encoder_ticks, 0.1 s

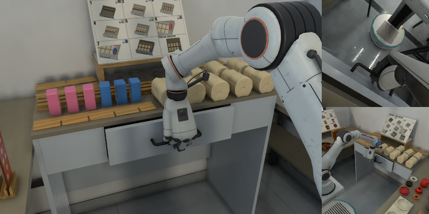R joints -2 42 77 -21 75 161, 741 7 41, 57 0 -82, -82 0 -57, 0, tips 23 64 174, 33 79 178, 8 73 177, -14 61 79, -31 60 72. Torso joints 390. Base. Camera -25 335 583, 85 -29 -44, -34 -94 -1
2021,2520,2924,1813,2902,3881,0,23,64,174,33,79,178,8,73,177,-14,61,79,-31,60,72,390,0,0,2048

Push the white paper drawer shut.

2020,2528,2907,1806,2911,3879,0,23,75,170,31,68,174,8,67,174,-14,61,79,-31,60,72,391,0,0,2048
